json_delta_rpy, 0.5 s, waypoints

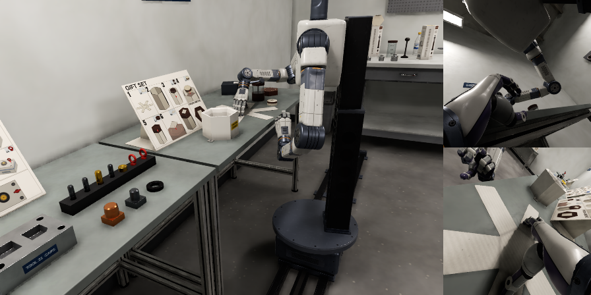R 412 -186 815, 1 1 -100, 2 100 1, 96, tips 15 -37 105, 21 130 107, 2 133 107, -13 130 105, -30 123 86. L 181 -57 821, 17 -98 0, 0 0 -100, 42, tips 15 -18 124, 24 -75 125, 6 -76 125, -10 -40 66, -21 -39 59. Base. Camera 114 1513 1327, 23 -89 -39, -97 -23 -5

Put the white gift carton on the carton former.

{"right": {"position": {"x": -39.2, "y": 40.7, "z": -5.8}, "rotation": {"roll": -0.4, "pitch": 0.7, "yaw": 17.3}, "thumb": {"thumb_x": 0.5, "thumb_y": 2.9, "thumb_z": 3.0}, "index": {"index_x": 0.3, "index_y": 0.4, "index_z": 0.0}, "middle": {"middle_x": 4.2, "middle_y": -7.8, "middle_z": 5.0}, "ring": {"ring_x": 0.1, "ring_y": -0.6, "ring_z": 0.4}, "little": {"little_x": -0.2, "little_y": 1.6, "little_z": -2.0}}, "left": {"position": {"x": 0.6, "y": 0.1, "z": 0.0}, "thumb": {"thumb_x": 0.0, "thumb_y": -0.2, "thumb_z": 0.0}, "index": {"index_x": 0.0, "index_y": 0.5, "index_z": 0.0}, "middle": {"middle_x": 0.0, "middle_y": -0.1, "middle_z": 0.0}, "ring": {"ring_x": -0.1, "ring_y": -0.1, "ring_z": 0.0}, "little": {"little_x": 0.3, "little_y": 0.1, "little_z": 0.8}}, "base": {"forward": 0.1, "left": 0.4, "turn_left": 0.0}}
